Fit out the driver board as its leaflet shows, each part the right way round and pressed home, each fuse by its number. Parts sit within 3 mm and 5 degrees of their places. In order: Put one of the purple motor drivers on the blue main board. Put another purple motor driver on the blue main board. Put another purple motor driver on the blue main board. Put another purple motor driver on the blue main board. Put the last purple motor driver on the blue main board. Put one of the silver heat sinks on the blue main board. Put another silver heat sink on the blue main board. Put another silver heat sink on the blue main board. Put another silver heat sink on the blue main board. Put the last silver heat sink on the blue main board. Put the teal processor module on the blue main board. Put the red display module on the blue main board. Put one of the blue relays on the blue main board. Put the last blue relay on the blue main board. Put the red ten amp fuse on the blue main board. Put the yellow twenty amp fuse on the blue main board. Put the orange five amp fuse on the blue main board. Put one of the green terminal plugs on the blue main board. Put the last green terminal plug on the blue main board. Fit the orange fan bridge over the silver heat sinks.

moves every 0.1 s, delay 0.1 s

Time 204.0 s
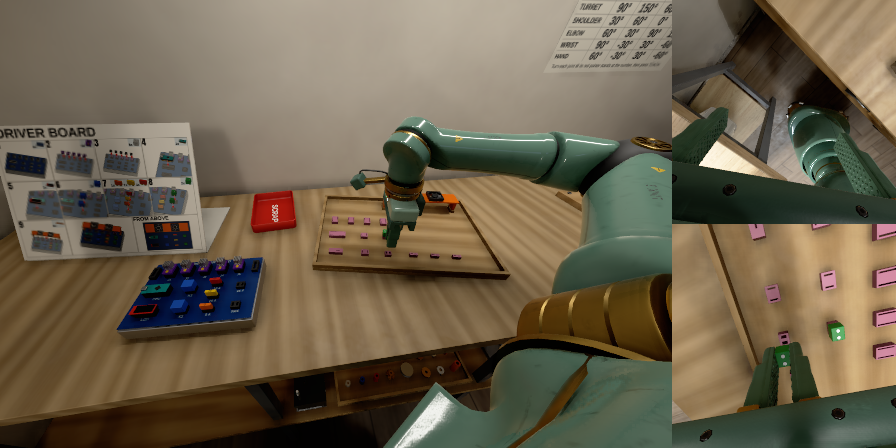C540 R529589344500600499503501600013e600535324 L377545243498600500578501562110e381514174 E462540

R486481495e488487509
R473486491500498499500e477481515
R460494486e466480520
R450499482500497500500e456483524
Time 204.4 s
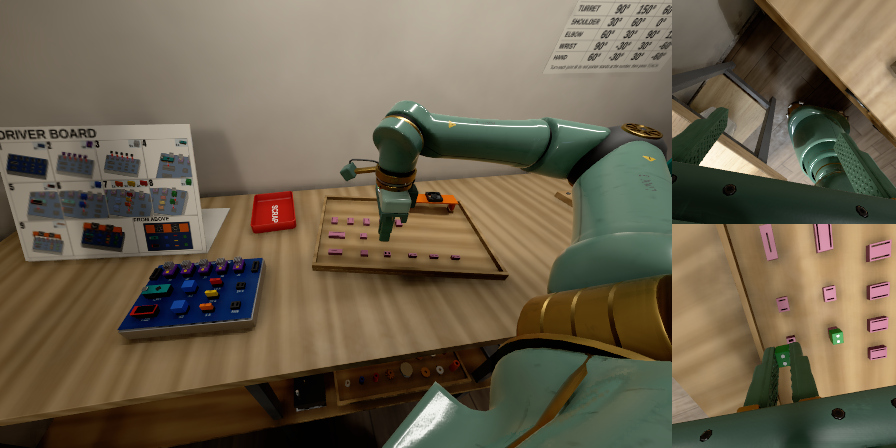C540 R522584342500600500502500600013e594531328 L376546243498600500578501562110e381514174 E462540

R445499481500496501500e447483522
R443499480500496501500
R442498479500497501500
R441499479499497501500
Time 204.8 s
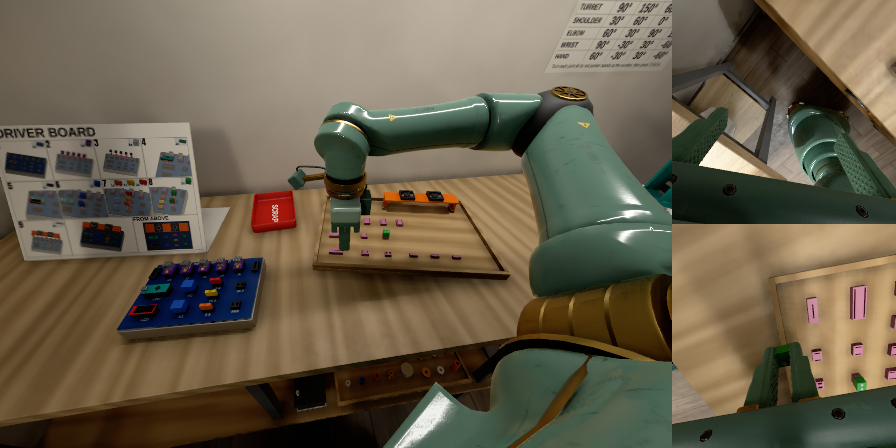C540 R499582333502600500497500600013e571522338 L377545243498600500578501562110e381514174 E462540

R441500479499496502500
R441500479500496502500
R443500480500497501500
R447503482500497501500
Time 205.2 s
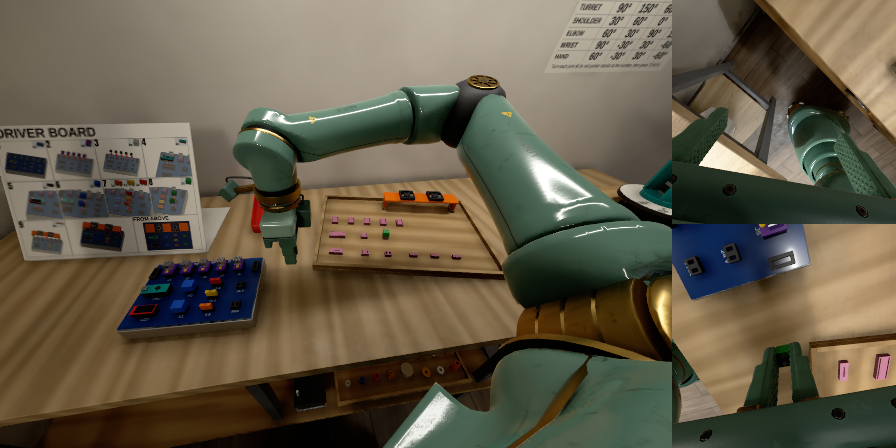C540 R473582324501600499491501600013e544520340 L377545243498600500578501562110e381514174 E462540

R455507484500497501500
R469510489
R481512493
R491510497
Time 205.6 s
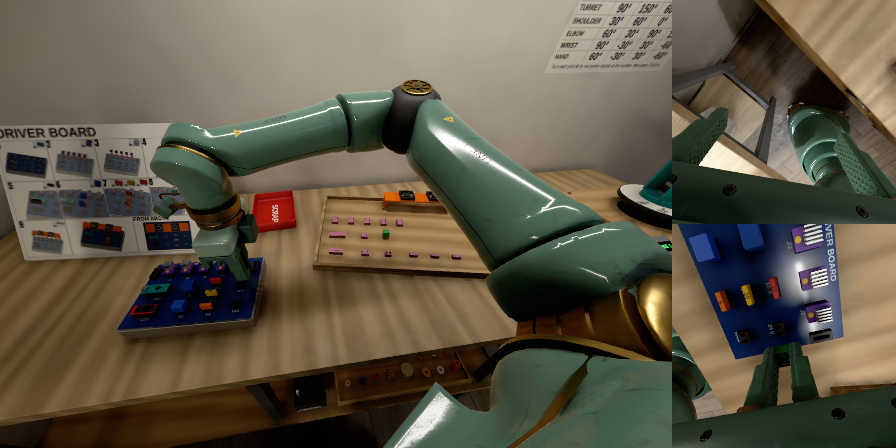C540 R454585317502600499488501599013e524521337 L377545243498600500578501562110e381514174 E462540

R497505499500499501500
R500501500
R501500500
hold
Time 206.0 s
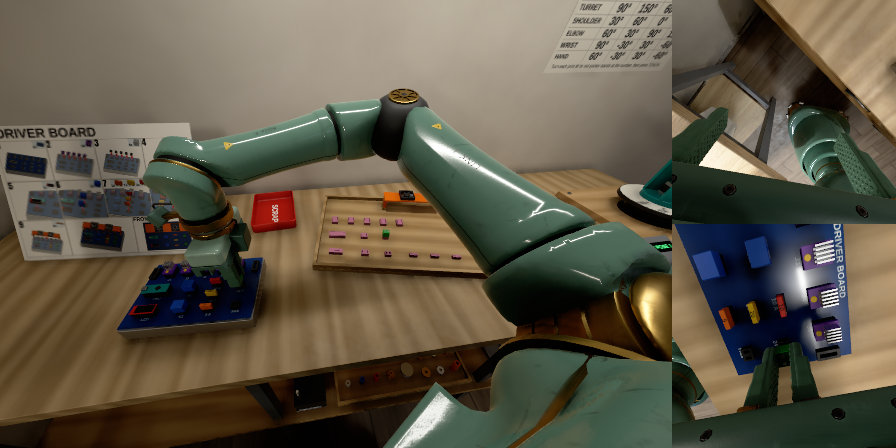C540 R451588317500600499487501599013e521523336 L377545243498600500578501562110e381514174 E462540

hold
R501500500
R501501500
R501504500
R501506500
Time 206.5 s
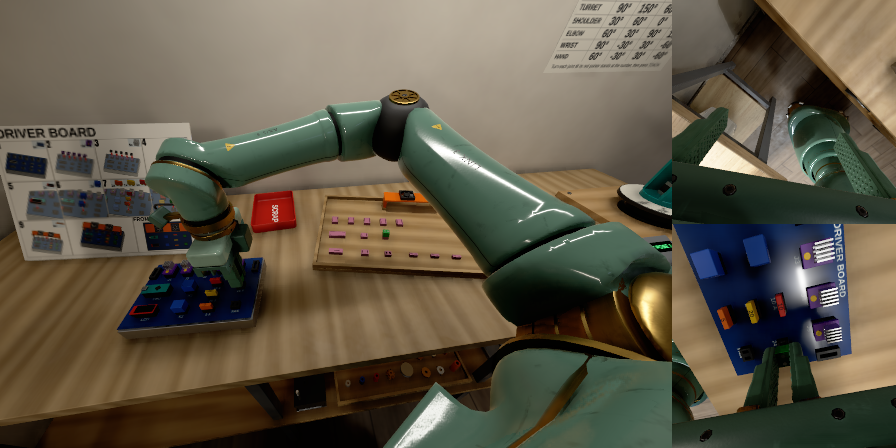C540 R452589317500600499487501599013e522524336 L377545243498600500578501562110e381514174 E462540

R500506499
R501506499
R501504500
R501504500
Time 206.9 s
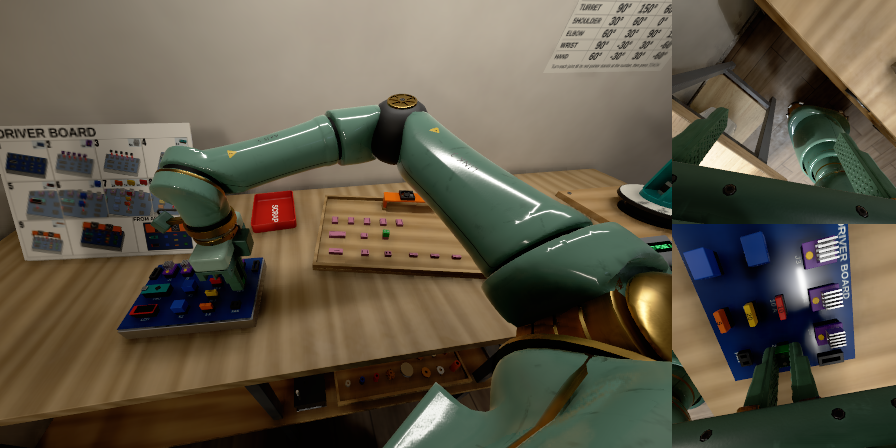C540 R451591317500600500487500599013e521525337 L377545243498600500578501562110e381514174 E462540

hold
hold
R501502500
R501500500
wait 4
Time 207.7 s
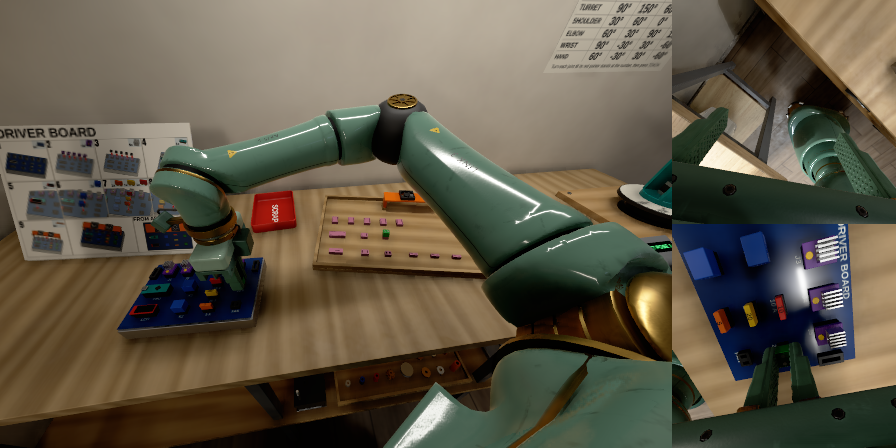C540 R451591317500600499487501599013e522525337 L377545243498600500578501562110e381514174 E462540

R501501500
hold
hold
R501501500500500500515
R501501500500500500507
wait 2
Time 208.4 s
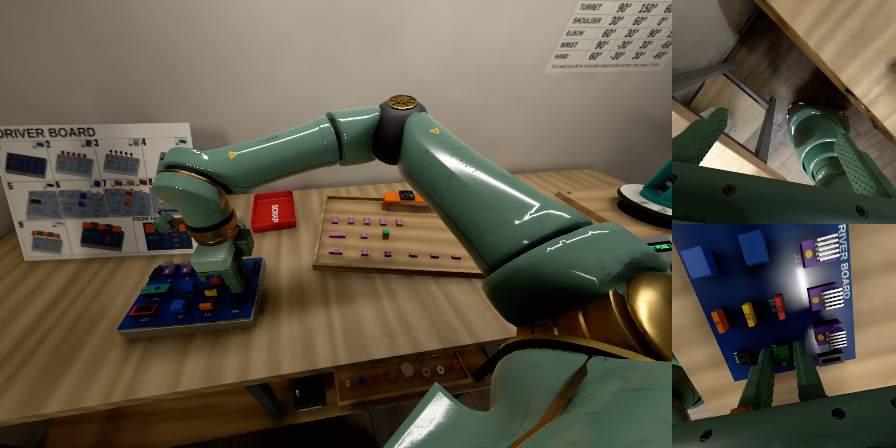C540 R452591317500600499487501599020e522525337 L377545243498600500578501562110e381514174 E462540

R500496499
R501491499
R504482501
R508471504500501500500
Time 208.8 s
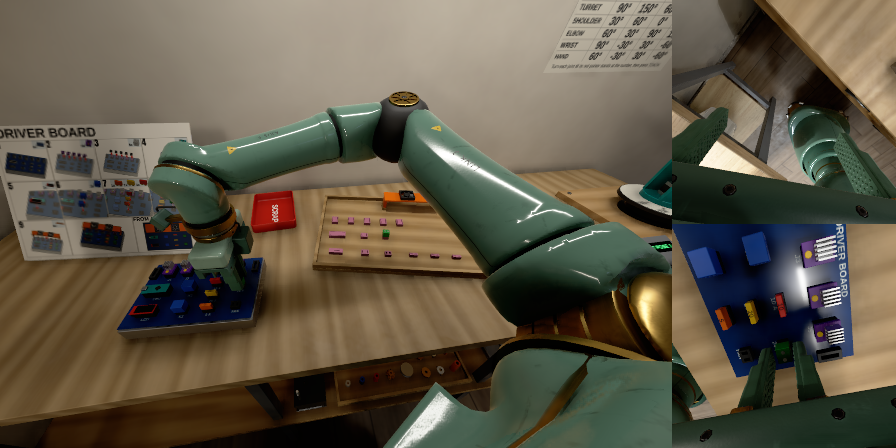C540 R452589317500600499487501599020e522524336 L377545243498600500578501562110e381514174 E462540

R517468509
R530474516500502500500
R541484521500503500504
R547493524500503499500
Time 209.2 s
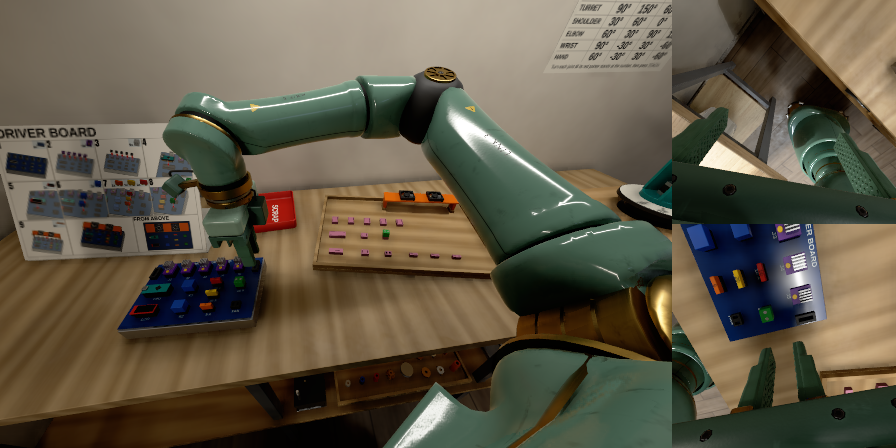C540 R462577322500600500489500599021e531517338 L377545243498600500578501562110e381514174 E462540

R550498526500503499500
R550499526500503499500
R551500527500503499500
R552500528
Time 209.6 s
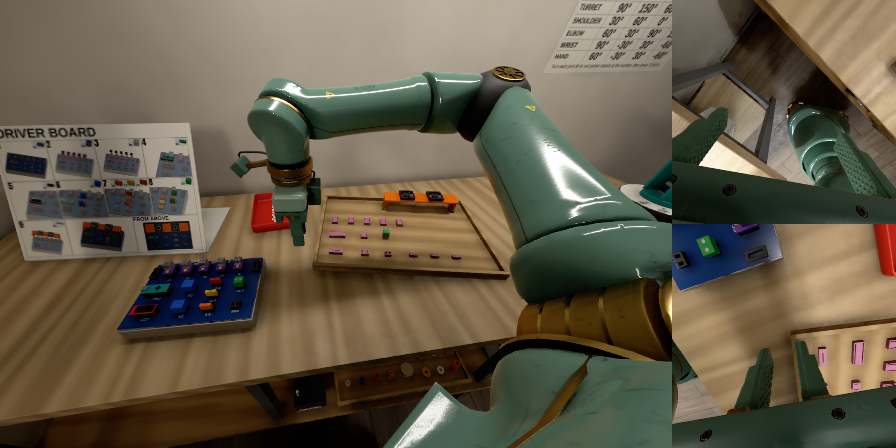C540 R483576334500600500494500600024e554517340 L377545243498600500578501562110e381514174 E462540

R551501527500503499500
R551501526500503499500
R551505526500503499500
R551511526500503499500
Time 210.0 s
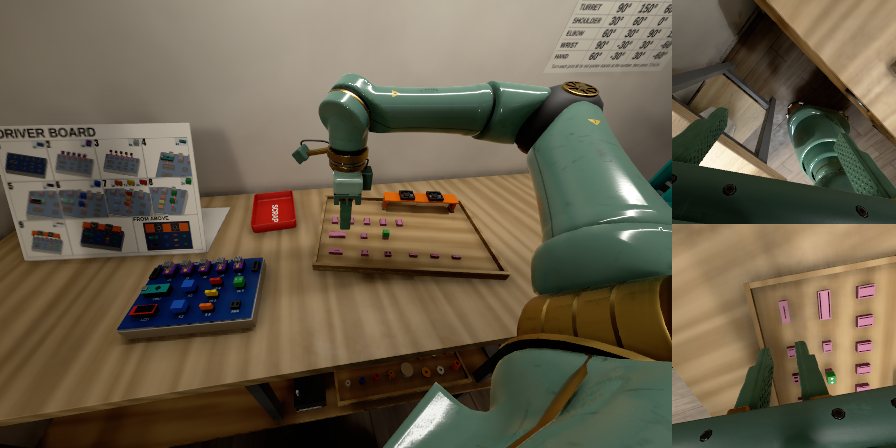C540 R505576346499600499498501600024e576521336 L377545243498600500578501562110e381514174 E462540

R549519525501503499500
R544527523501503499500
R534529518500502499500
R523526512
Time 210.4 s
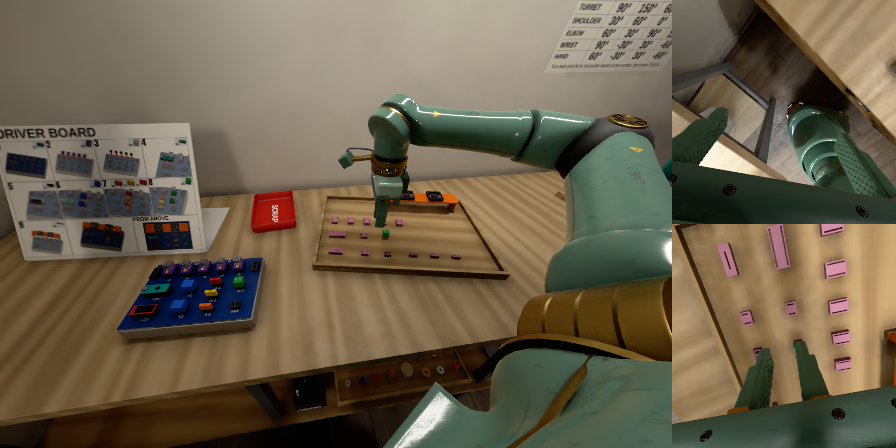C540 R525585356500600499502501600024e592529329 L377545243498600500578501562110e381514174 E462540

R513518506
R506509502501501500500
R501503501
hold
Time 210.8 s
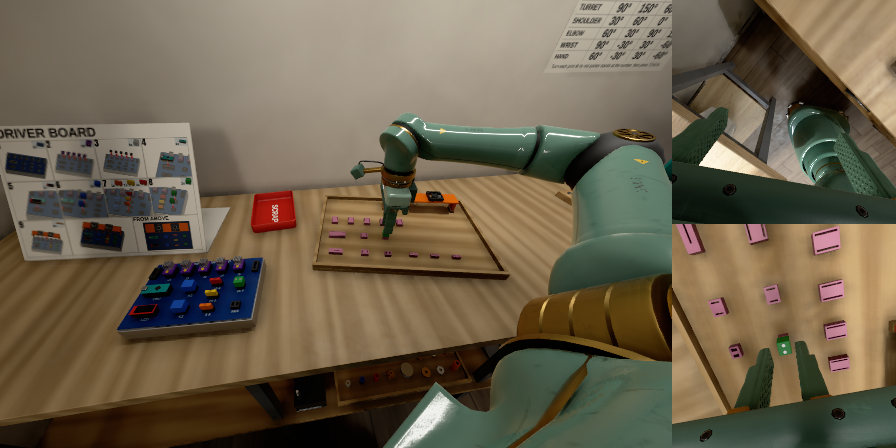C540 R530592358500600500503500600024e596533327 L377545243498600500578501562110e381514174 E462540

hold
hold
R501503499
R500506499
R500509500
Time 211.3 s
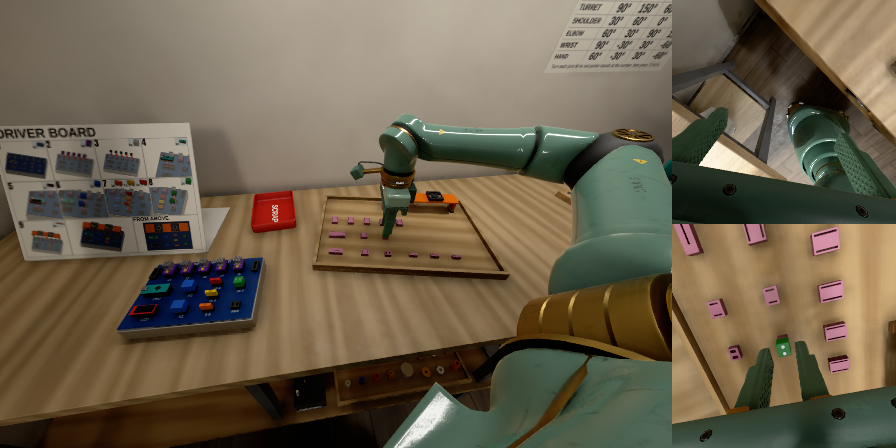C540 R530593359500600500503500600024e596534327 L377545243498600500578501562110e381514174 E462540

R500510500
R501508500
R501504500
R500501500
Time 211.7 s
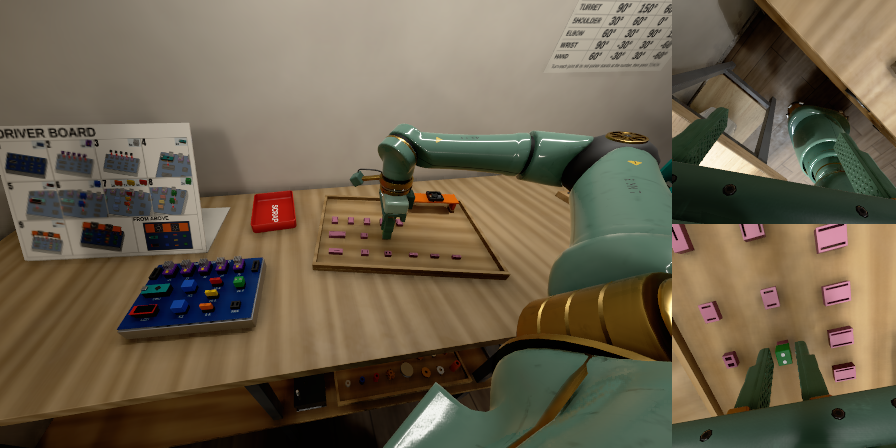C540 R530597359500600500503500600024e596534327 L377545243498600500578501562110e381514174 E462540

hold
hold
R500499499500500500476
hold
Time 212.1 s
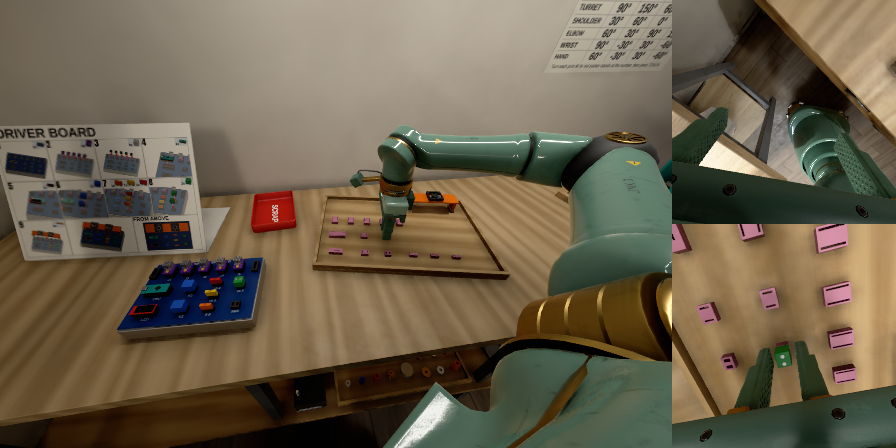C540 R530597359500600500503500600022e596535327 L377545243498600500578501562110e381514174 E462540

hold
R501500500
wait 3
R500497500
R500493500
